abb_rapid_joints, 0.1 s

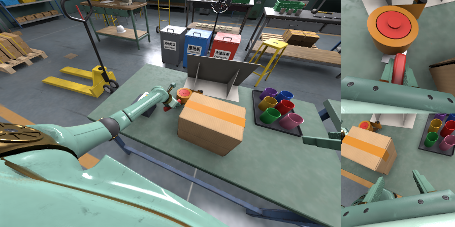R joints 46 71 -21 135 111 -97 48, 431 -265 1085, 47 33 -82, 58 -82 0, 70. L joints 36 24 -28 74 57 -60 3, 631 224 795, 58 -30 -75, -46 -89 0, 22. Torso joints 329. Base. Head 26 52. Camera 138 33 1358, 55 27 -79, 44 -90 0
T_ROB_R: MoveAbsJ [46.0,70.5,-21.1,134.6,110.6,-97.2,47.9], vmax, fine, tool0;
T_ROB_R: g_MoveTo 70.2;
T_ROB_L: MoveAbsJ [36.3,24.5,-28.2,74.3,57.5,-60.0,3.4], vmax, fine, tool0;
T_ROB_L: g_MoveTo 21.9;
Set_torso [329.3];
Set_base [0.0,0.0,0.0];
Set_head [26.2,51.9];

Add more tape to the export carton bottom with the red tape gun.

T_ROB_R: MoveAbsJ [45.8,70.6,-21.0,134.6,110.6,-97.0,47.8], vmax, fine, tool0;
T_ROB_L: MoveAbsJ [37.1,26.4,-27.5,80.4,59.1,-65.7,8.4], vmax, fine, tool0;
T_ROB_L: g_MoveTo 0.0;
Set_base [0.1,0.0,0.0];
